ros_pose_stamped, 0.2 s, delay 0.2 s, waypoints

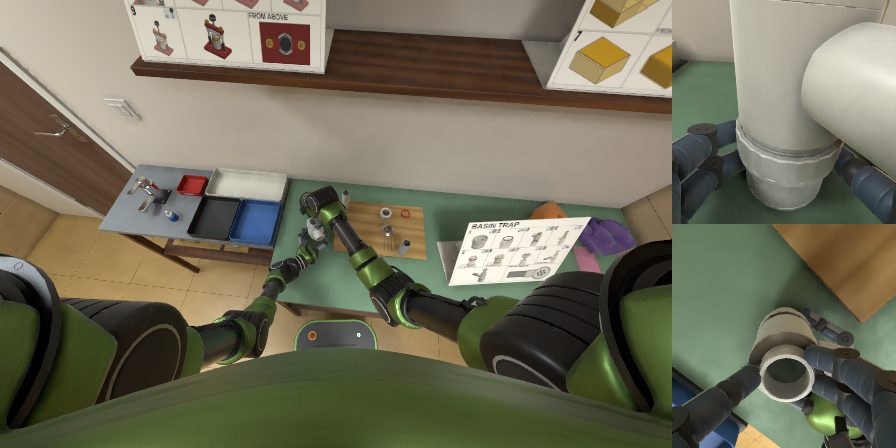R 544 78 938, 0 0 -100, -74 -68 0, 32, tips 0 -25 145, 12 23 146, -12 26 147. L 538 80 827, 94 -25 -24, -25 -97 0, 53, tips 0 37 145, 12 -36 146, -12 -32 146. Base. Camera 97 0 1764, 46 -1 -89, -2 -100 0
right_pose: {position: {x: 0.5436, y: 0.0778, z: 0.9376}, orientation: {x: -0.916, y: 0.402, z: -0.002, w: 0.001}}
right_gripper: {position: 0.0321}
right_thumb: {thumb_x: 0.0000, thumb_y: -0.0247, thumb_z: 0.1447}
right_index: {index_x: 0.0115, index_y: 0.0229, index_z: 0.1464}
right_middle: {middle_x: -0.0115, middle_y: 0.0261, middle_z: 0.1465}
left_pose: {position: {x: 0.5381, y: 0.0803, z: 0.8272}, orientation: {x: 0.780, y: -0.100, z: 0.613, w: 0.079}}
left_gripper: {position: 0.0531}
left_thumb: {thumb_x: 0.0000, thumb_y: 0.0365, thumb_z: 0.1449}
left_index: {index_x: 0.0115, index_y: -0.0357, index_z: 0.1465}
left_middle: {middle_x: -0.0115, middle_y: -0.0317, middle_z: 0.1461}
base: {forward: 0.0000, left: 0.0000, turn_left: 0.000}

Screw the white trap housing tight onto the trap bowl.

right_pose: {position: {x: 0.5436, y: 0.0777, z: 0.9382}, orientation: {x: -0.983, y: 0.184, z: -0.001, w: 0.001}}
right_gripper: {position: 0.0409}
right_thumb: {thumb_x: 0.0000, thumb_y: -0.0293, thumb_z: 0.1446}
right_index: {index_x: 0.0115, index_y: 0.0275, index_z: 0.1464}
right_middle: {middle_x: -0.0115, middle_y: 0.0302, middle_z: 0.1467}
left_pose: {position: {x: 0.5379, y: 0.0795, z: 0.8271}, orientation: {x: 0.783, y: -0.100, z: 0.609, w: 0.080}}
left_gripper: {position: 0.0394}
left_thumb: {thumb_x: 0.0000, thumb_y: 0.0112, thumb_z: 0.1382}
left_index: {index_x: 0.0115, index_y: -0.0144, index_z: 0.1423}
left_middle: {middle_x: -0.0115, middle_y: -0.0108, middle_z: 0.1406}
base: {forward: 0.0005, left: -0.0005, turn_left: 0.001}
